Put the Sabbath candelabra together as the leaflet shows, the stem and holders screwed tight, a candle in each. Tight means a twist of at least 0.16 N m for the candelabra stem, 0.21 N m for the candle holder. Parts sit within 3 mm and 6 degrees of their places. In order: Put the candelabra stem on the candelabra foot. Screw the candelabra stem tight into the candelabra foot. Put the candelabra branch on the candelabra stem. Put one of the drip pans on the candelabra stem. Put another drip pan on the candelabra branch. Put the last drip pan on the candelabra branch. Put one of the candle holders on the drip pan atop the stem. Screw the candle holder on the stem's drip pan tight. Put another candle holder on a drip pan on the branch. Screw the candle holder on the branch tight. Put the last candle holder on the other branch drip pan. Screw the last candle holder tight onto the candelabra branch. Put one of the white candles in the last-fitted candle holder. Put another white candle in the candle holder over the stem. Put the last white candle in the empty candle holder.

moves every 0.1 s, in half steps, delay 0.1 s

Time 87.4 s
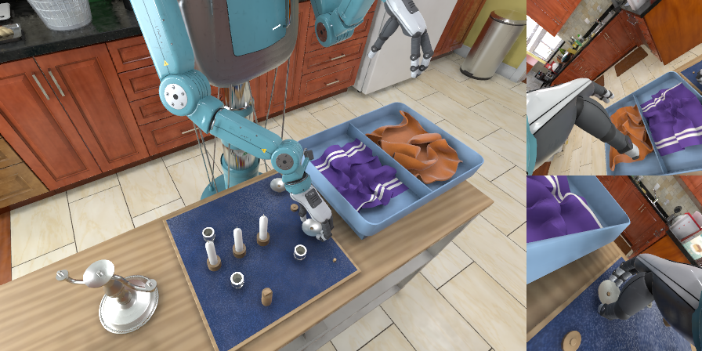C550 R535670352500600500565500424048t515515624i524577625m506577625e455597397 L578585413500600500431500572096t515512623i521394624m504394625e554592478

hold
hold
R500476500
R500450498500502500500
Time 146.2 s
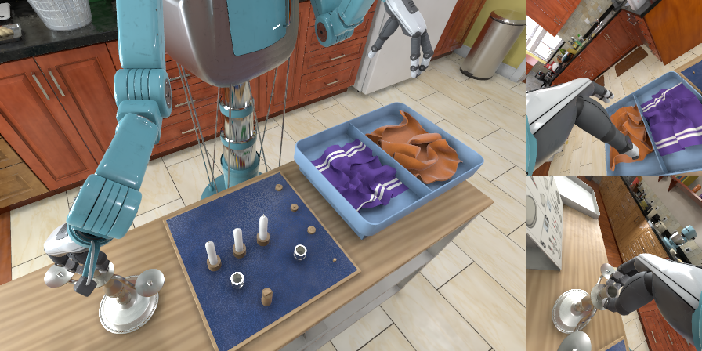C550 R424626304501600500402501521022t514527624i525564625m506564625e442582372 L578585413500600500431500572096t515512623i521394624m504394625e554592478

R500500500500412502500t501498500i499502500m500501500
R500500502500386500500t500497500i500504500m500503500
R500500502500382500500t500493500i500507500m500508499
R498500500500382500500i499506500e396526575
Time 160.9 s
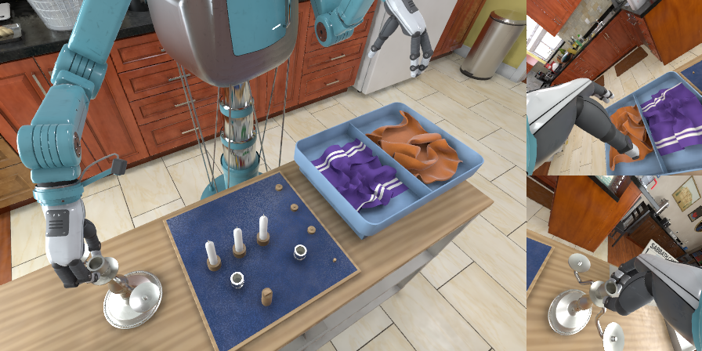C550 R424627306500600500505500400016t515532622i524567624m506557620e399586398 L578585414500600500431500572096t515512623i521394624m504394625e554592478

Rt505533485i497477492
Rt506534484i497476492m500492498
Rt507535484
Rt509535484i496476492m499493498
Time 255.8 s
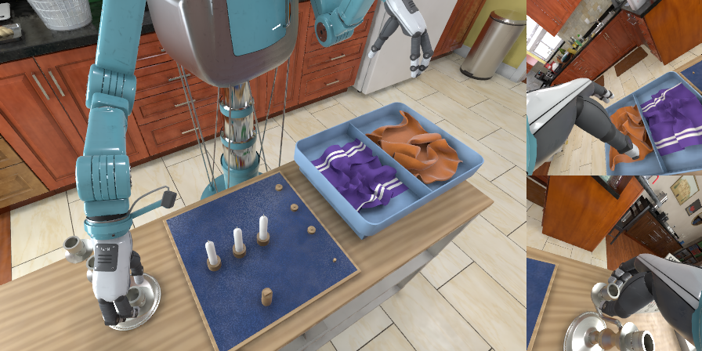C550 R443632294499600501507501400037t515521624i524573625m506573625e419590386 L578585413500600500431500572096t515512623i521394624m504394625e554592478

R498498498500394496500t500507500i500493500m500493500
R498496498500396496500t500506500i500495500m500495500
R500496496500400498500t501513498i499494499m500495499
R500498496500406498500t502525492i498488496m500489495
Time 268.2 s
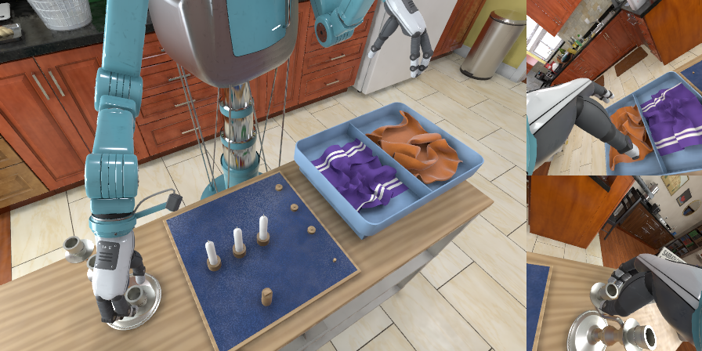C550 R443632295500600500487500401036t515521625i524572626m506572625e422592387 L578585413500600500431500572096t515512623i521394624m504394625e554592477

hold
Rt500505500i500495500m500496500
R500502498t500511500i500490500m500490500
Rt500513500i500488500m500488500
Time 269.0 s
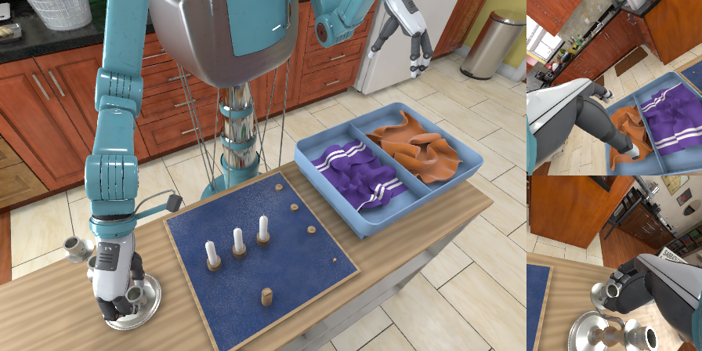C550 R443633295500600500486500401021t514529624i524565625m506565625e422592387 L578585413500600500431500572096t515512623i521394624m504394625e554592477

R502502500500518500500t505529489i498484495m499488495
R500502500500520500500t506532486i498482494m500485494
R500502500500520500500t508536483i497481493m500483492
R500502500502520500500t509538482i496480493m499482492
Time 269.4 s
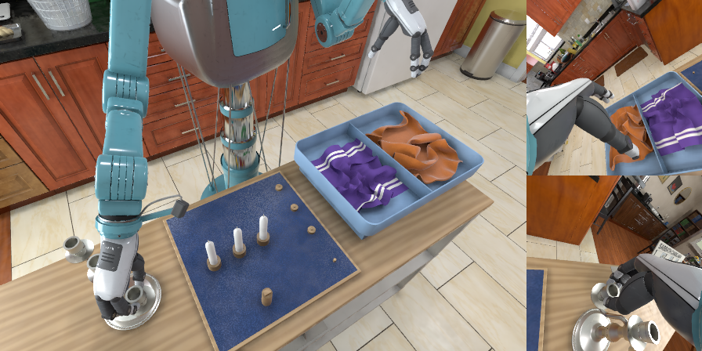C550 R444633295500600500473500404019t512530624i525564625m506565624e425592387 L578585413500600500431500572096t515512623i521394624m504394625e554592477

R500502500502520500500
R500502500500520500500
R500502500500520500500t511538481i497479492
R500502500500518500500
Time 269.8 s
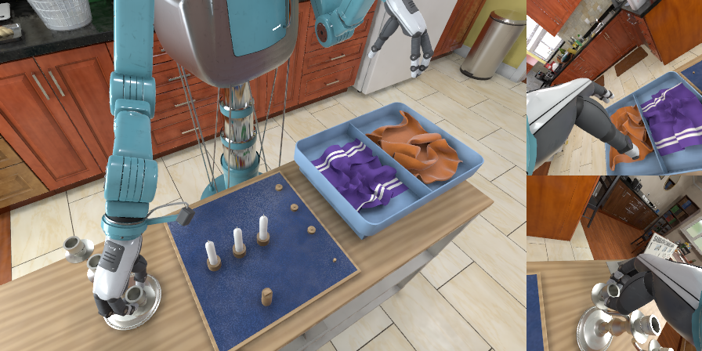C550 R444633295500600500460500409018t510531623i524564625m504564624e429593386 L578585413500600500431500572096t515512623i521394624m504394625e554592477

R498502500500512502500
R500502498500508500500
R500502498502506500500
R500502498502506500500t513537482
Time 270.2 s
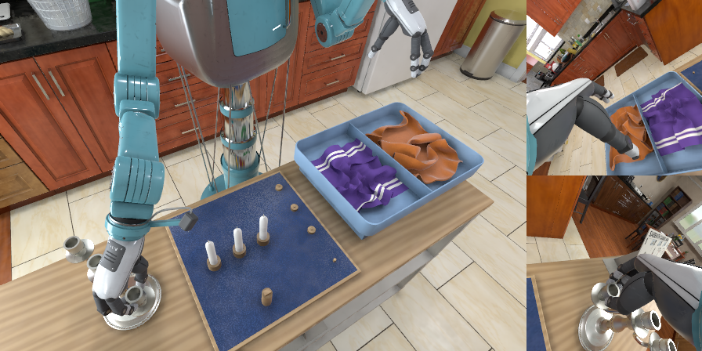C550 R444633295500600500452500412017t510531623i525564625m504563624e432593386 L578585414500600500431500572096t515512623i521394624m504394625e554592477

hold
R500502500500506500500
R500502500500506500500t514537481i495479491
R500502500500506500500
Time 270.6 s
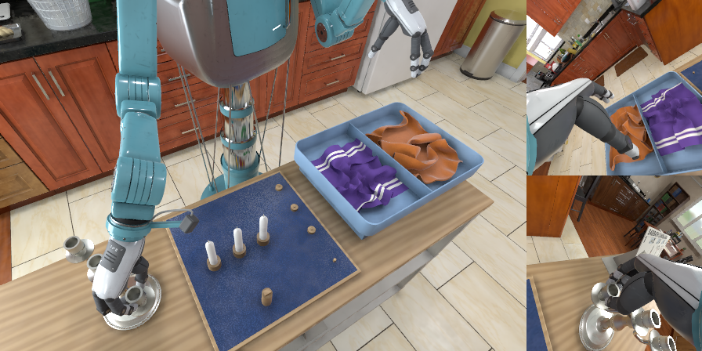C550 R444633295500600500450500414017t510531623i525564625m504563624e433593385 L578585413500600500431500572096t515512623i521394624m504394625e554592477

R500502500500506500500
R500502498500506500500
R500502498502506500500
R500500500502506500500t515537481i496477491
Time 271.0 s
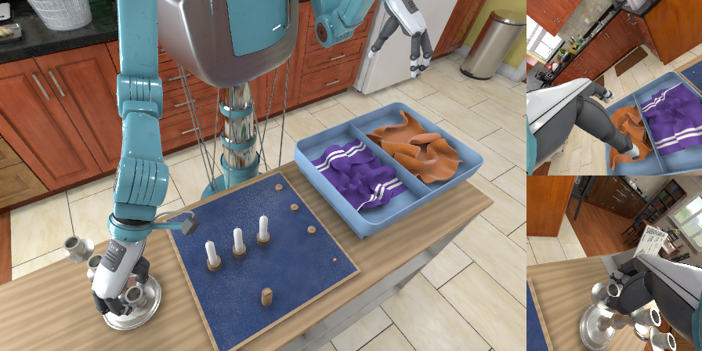C550 R444633295500600500447500415017t511531623i524565625m504563624e434593385 L578585414500600500431500572096t515512623i521394624m504394625e554592477

R500502500500506500500
R500502500500506500500
R500502500500506500500
R500502498500506500500
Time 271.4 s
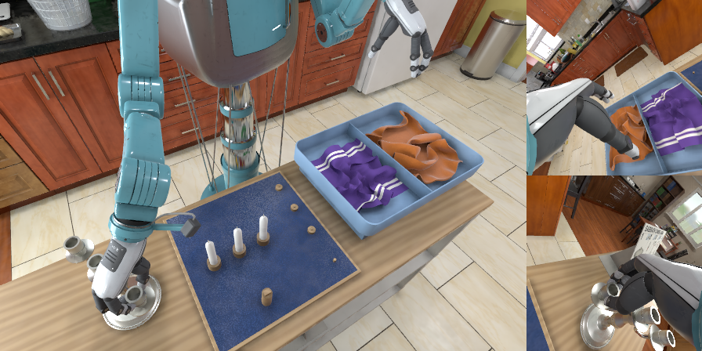C550 R444633295500600500444500417018t512531623i523565625m504563624e434592385 L578585414500600500431500572096t515512623i521394624m504394625e554592477

R500502498502506500500
R500502498502506500500
R500502498500508500500
R500502500500508500500
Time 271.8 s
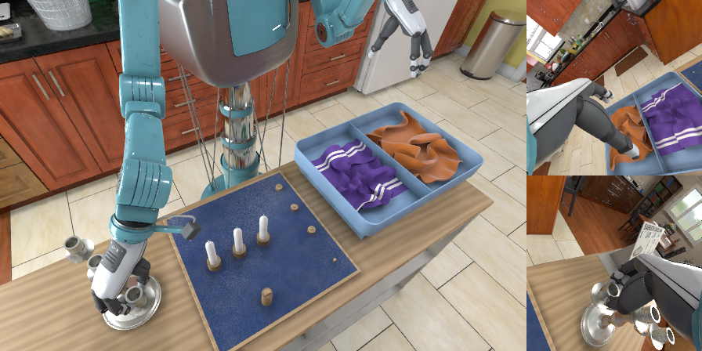C550 R444633295500600500442501419018t512531623i523565625m504563624e435592384 L578585414500600500431500572096t515512623i521394624m504394625e554592477

R500502500500506500500
R500502498500506500500
R500500500500506500500
R500500500500508500500t515538481i497476490m502485493
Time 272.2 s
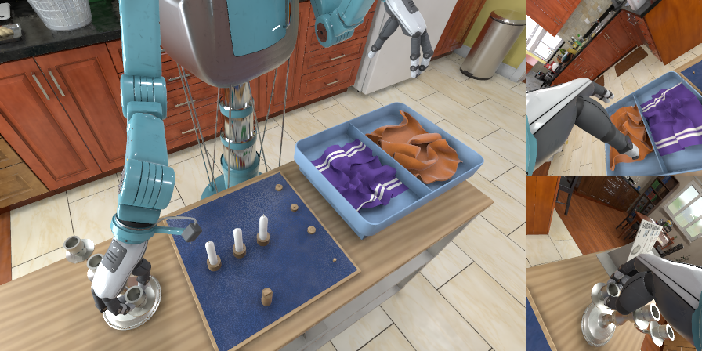C550 R444633295500600500439500421018t512531623i523565625m504563624e436592384 L578585413500600500431500572096t515512623i521394624m504394625e554592477

hold
R500500498502506500500
R502500498500506500500
R504500498500508500500
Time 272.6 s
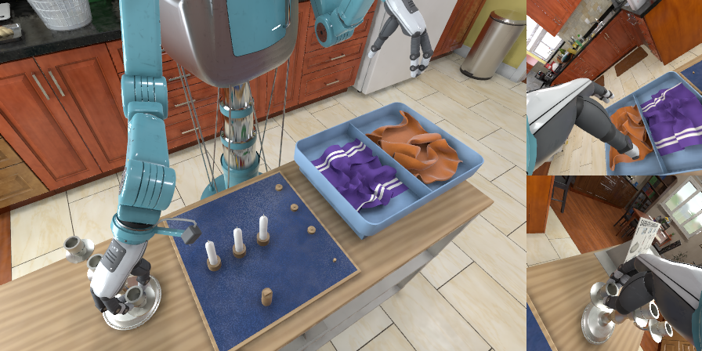C550 R443633295500600501436501423018t513531624i524565625m507563624e437592384 L578585414500600500431500572096t515512623i521394624m504394625e554592477

hold
R504500498500508500500
R504500498500512500500
R504500498500514498500
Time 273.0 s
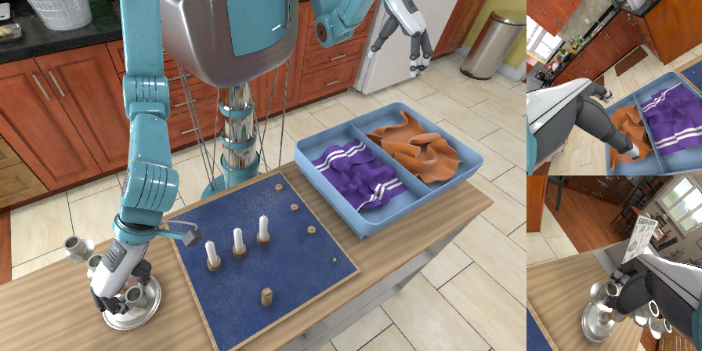C550 R443633295499600501432500426018t513531623i524565625m507563624e438591383 L578585414500600500431500572096t515512623i521394624m504394625e554592477

R504500498500510498500
R500500500500500500500t516538481i496475490
hold
hold
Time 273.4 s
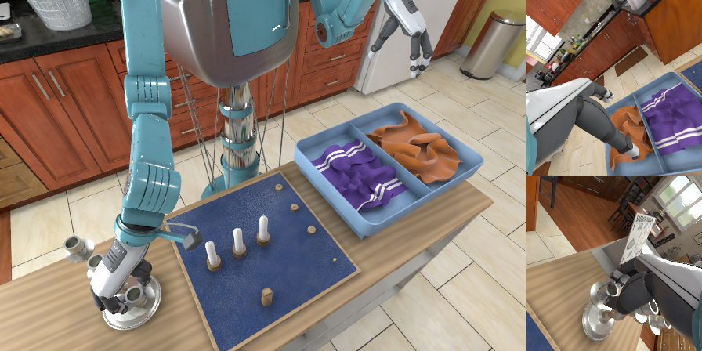C550 R443633295499600501430500428018t513531624i526565625m507563624e439591383 L578585413500600500431500572096t515512623i521394624m504394625e554592477

Rt515538480i493474489m498485493
hold
Rt514537482i495475490m498486494
Rt506519494i502486496m500496498
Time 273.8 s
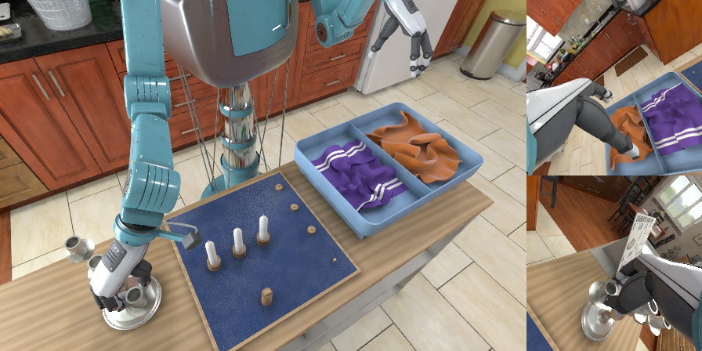C550 R443633295499600501430500428015t519532623i518567625m506557622e439591383 L578585413500600500431500572096t515512623i521394624m504394625e554592477

R506498496t493498501i506497500m501509504
Rt492496501i502498499m502513505
R508498496t492496500i501499499m501510503
Rt497497499i501500499
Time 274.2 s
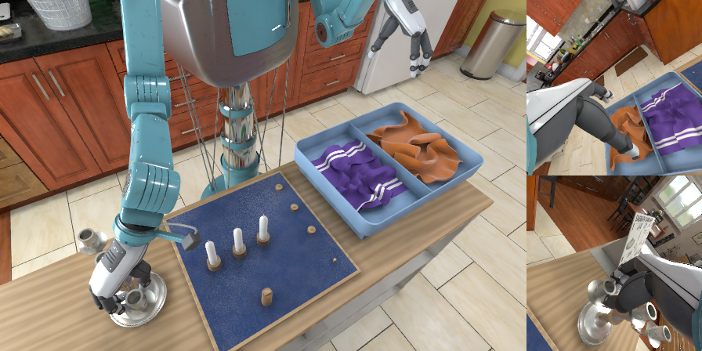C550 R443633295499600501430500429020t517530624i525569626m507562624e439591382 L578585413500600500431500572096t515512623i521394624m504394625e554592477

Rt498496499i501501499m500504500
Rt500490500i500506499m500509500
Rt500490501i499508500m500510501
Ri498507500
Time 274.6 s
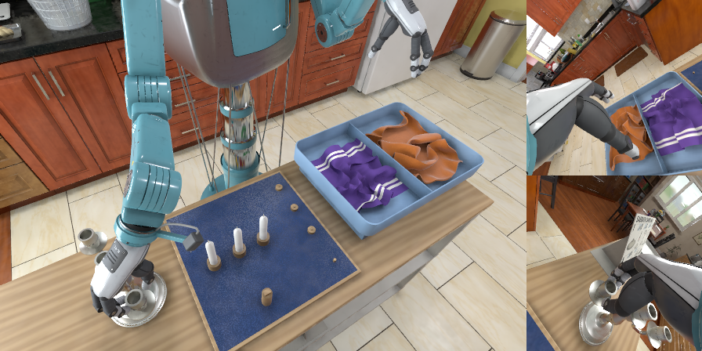C550 R444633295500600501430500429029t514526623i526572625m507567624e440591382 L578585413500600500431500572096t515512623i521394624m504394625e554592477

Ri499501501
R498488500i499498500
R498464500500498500500
R501446516500492500500t501503500i500496500m500497500
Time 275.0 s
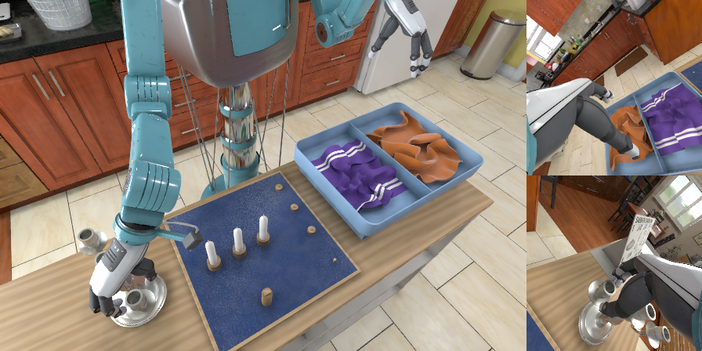C550 R444632295500600501430500429043t514518624i524577626m507575625e439591382 L578585413500600500431500572096t515512623i521394624m504394625e554592477

R507442554500478500500t501509499i500496499m500497499
R520458589500466500500t500502500i500499500m500499500
R535482608500456500500t501508498i499496499m500496499
R555508605500452500500t500498501i500499501m500500501
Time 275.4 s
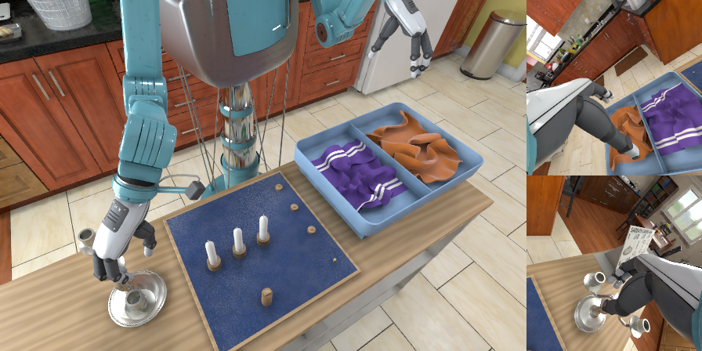C550 R446621307500600499444499417035t515523624i524573625m507573625e435595390 L578585413500600500431500572096t515512623i521394624m504394625e554592477

R577534585502450500500i500499500e475524574
R592552562502450500500e485514551
R595560544502454500500t500498500
R578560531502462498500
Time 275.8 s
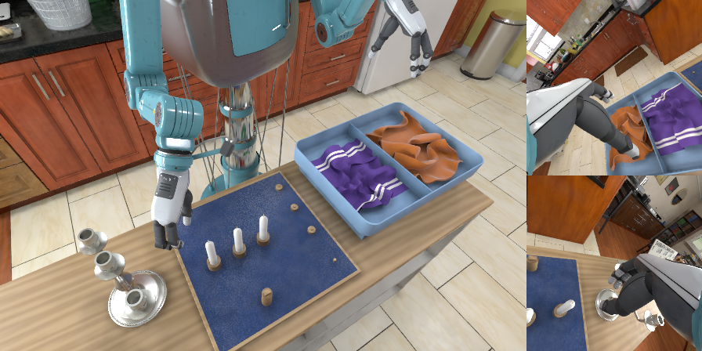C550 R463628324499600499477499403035t515522625i524572625m507572626e429601405 L578585413500600500431500572096t515512623i521394624m504394625e554592477

R545556517502476498500
R516544507
R502524502
hold
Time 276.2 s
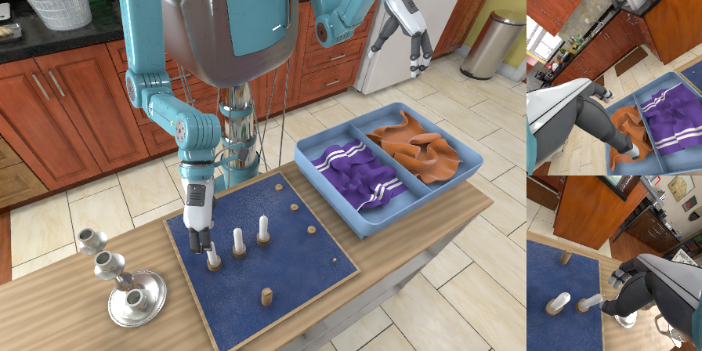C550 R471638327500600500491500400036t515521624i524572625m507572626e429602409 L578585413500600500431500572096t515512623i521394624m504394625e554592477

R500500500500498500500
hold
hold
R498520500
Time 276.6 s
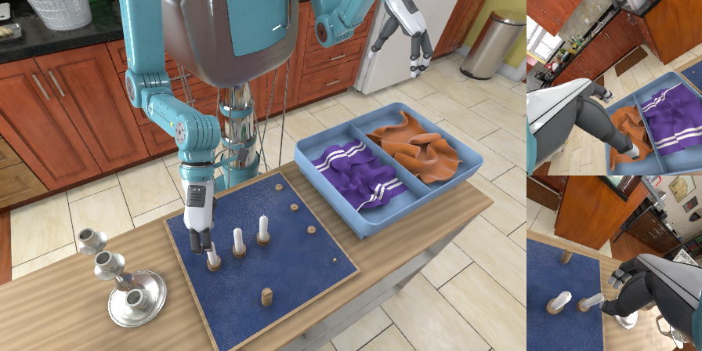C550 R471639327500600500492500400036t515521624i524572625m507572626e429602409 L578585413500600500431500572096t515512623i521394624m504394625e554592477

R498544502
R500560504
R500562502t500503500i500498500m500497500
R500552502t500505499i500499500m500497499
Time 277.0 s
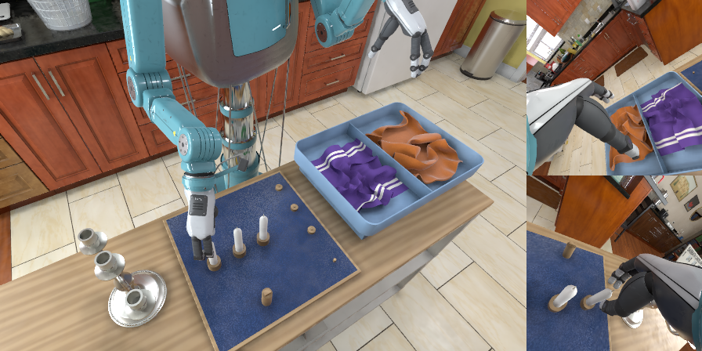C550 R471648328500600501492501400036t515521624i524572625m507572626e429602411 L578585413500600500431500572096t515512623i521394624m504394625e554592477

R500538500t501518496i499493499m499491497
R500520500t500501500i500500501m500499500
Rt501512497i499494499m500494498
R500500500t499493502i501501501m500503502
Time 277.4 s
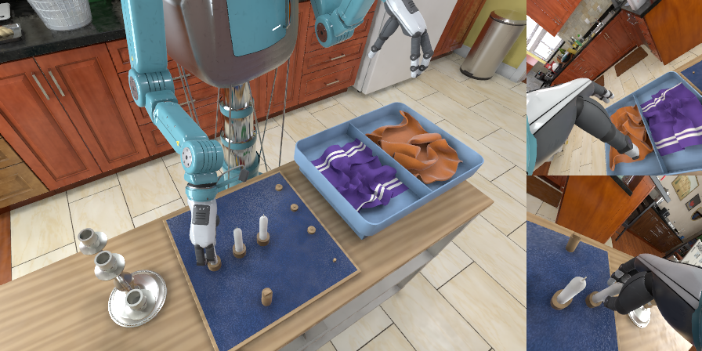C550 R471655328500600501492501400022t516531623i523569625m506567624e430603412 L578585413500600500431500572096t515512623i521394624m504394625e554592477

Rt500497501i501498500m500499501
Rt499498502i501497501m500498502
Ri500495500m500495500
Rt500504500i500494500m500495500
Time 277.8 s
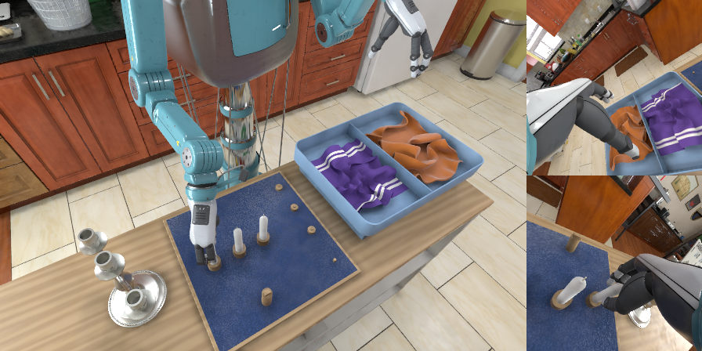C550 R471655328500600500492500400021t515529624i524565626m506565626e430603412 L578585413500600500431500572096t515512623i521394624m504394625e554592477

Rt500501500i500498500m500499500
Rt501515495i499492497m500493497
Rt503530488i497485494m499486493
Rt505537481i497481492m499481490
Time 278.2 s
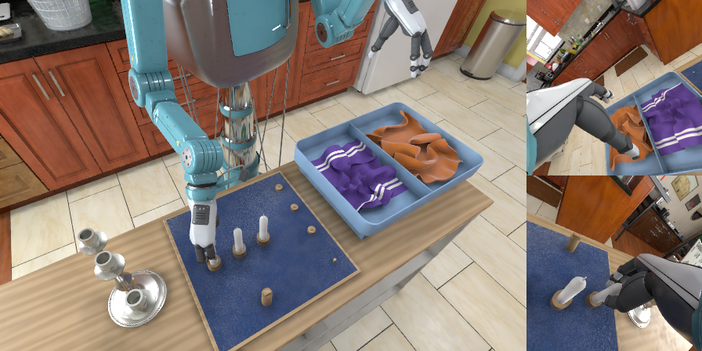C550 R471655328500600500492500400012t515533624i524561625m506561625e430603412 L578585413500600500431500572096t515512623i521394624m504394625e554592477

hold
Rt505534483
Rt504532484i495483493m497483491
Rt503527488i495486495m496485493
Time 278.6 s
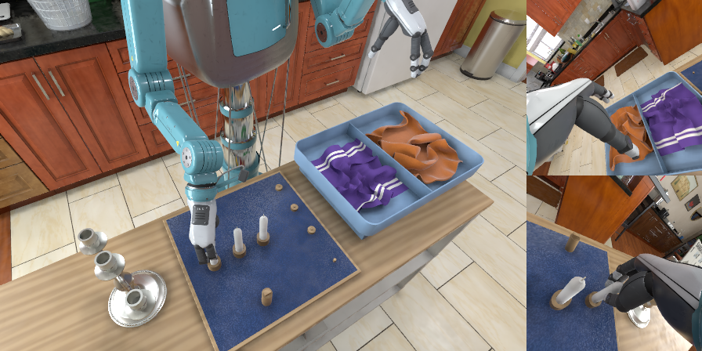C550 R471655328500600500492500400010t515535623i526560625m509561625e430603412 L578585413500600500431500572096t515512623i521394624m504394625e554592477

R500500502500500498500t503523491i496489496m496487494
Rt503519493i498490497m497489495
Rt503516494
Rt502515495i498490497m500491497
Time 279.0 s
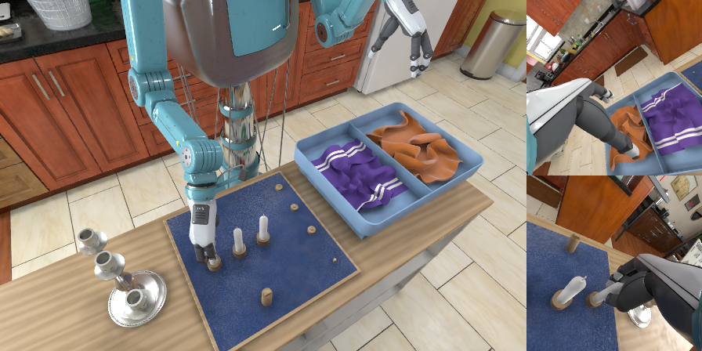C550 R471655328500600500492500400011t515535623i524561625m505560625e430603412 L578585413500600500431500572096t515512623i521394624m504394625e554592477

Ri498491497
R500496500
R500480498m500493497
R500458496
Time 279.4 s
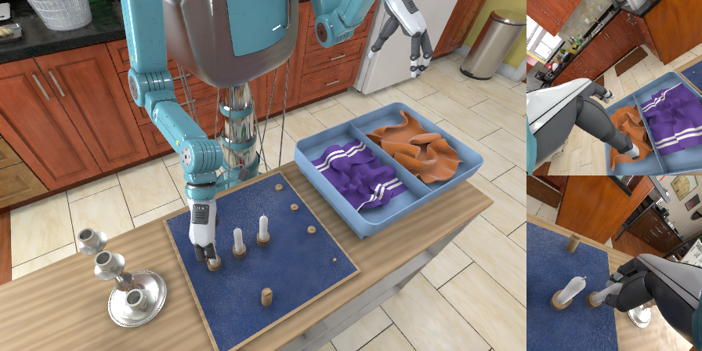C550 R471654328500600500492500400011t516534624i524561625m506560625e430603412 L578585413500600500431500572096t515512623i521394624m504394625e554592477

R496442492t501515495i499492497
R491436485500504502500
R478434469500522502500e512494469
R467434458500542500500e529494458
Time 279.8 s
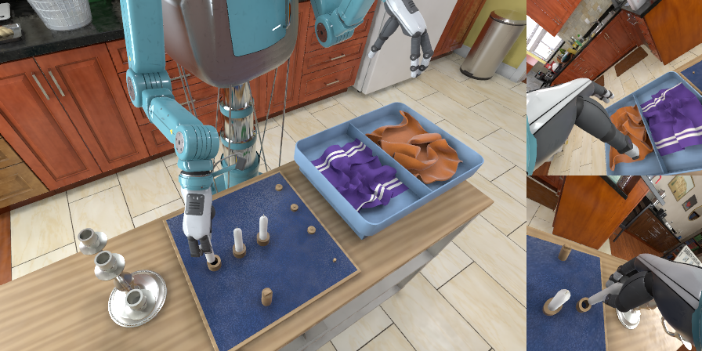C550 R469642325500600500489500401011t516534624i524560625m506560625e429602410 L578585413500600500431500572096t515512623i521394624m504394625e554592477

R459430446500554500500t501516494i498492497
R454424437500558500500
R452420433500558502500t501517494i498491497m500492496
R452420431500556502500t501518494i498490497m500491496
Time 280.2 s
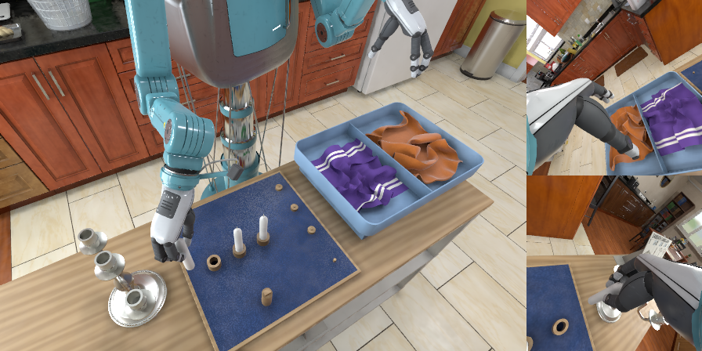C550 R460627313501600500452500412011t516534624i524561625m506560625e437600399 L578585413500600500431500572096t515512623i521394624m504394625e554592477

R450420429500556500500t501520492i498489496m500491495
R450418429500556500500
R454426435500554502500t501519493
R460440442500548502500
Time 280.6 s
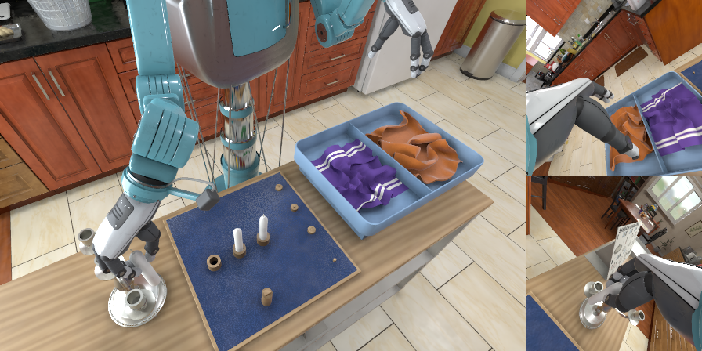C550 R450610299501600500421501439011t515535623i524560625m506560625e446590381 L578585413500600500431500572096t515512623i521394624m504394625e554592477

R474476464500532502500t502520492m499490495
R487510485498518500500
R496520498m500490496
hold
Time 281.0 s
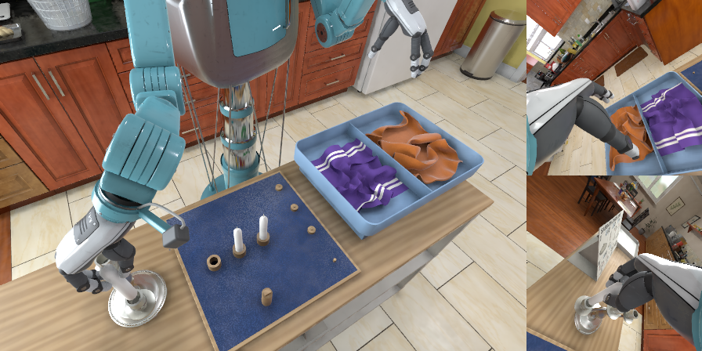C550 R445606292500600500410500457010t515535623i524560625m506560624e450580371 L578585413500600500431500572096t515512623i521394624m504394625e554592477

hold
hold
hold
R498508502500500502500t501518493
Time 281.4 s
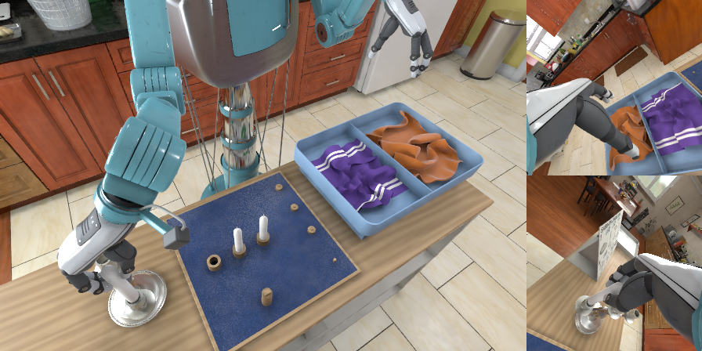C550 R445607292500600500410500457011t515535623i524560625m507560625e450581371 L578585413500600500431500572096t515512623i521394624m504394625e554592477

R494514504
hold
hold
R500500500
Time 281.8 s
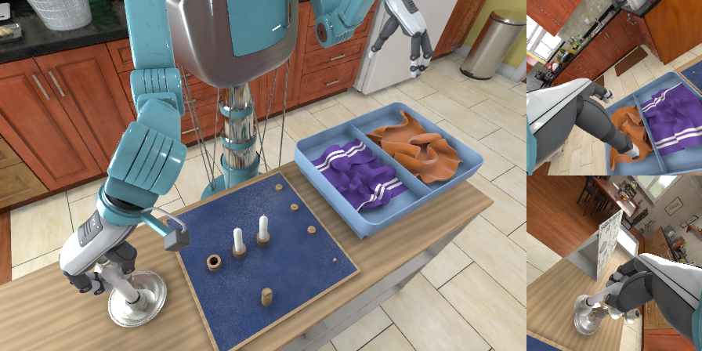C550 R444609293499600500410499457011t515534623i524560625m507560625e450582372 L578585413500600500431500572096t515512623i521394624m504394625e554592477

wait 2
R500502500
R502506502500500504500
R502508502
R500508500500500504500
R500506500
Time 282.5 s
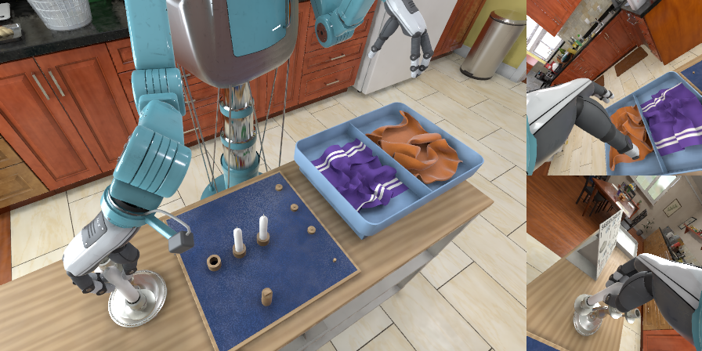C550 R445610293498600500410498457011t515534623i524560625m507560625e450582372 L578585413500600500431500572096t515512623i521394624m504394625e554592477

R500508500
R500510500
R500510500
R500510500
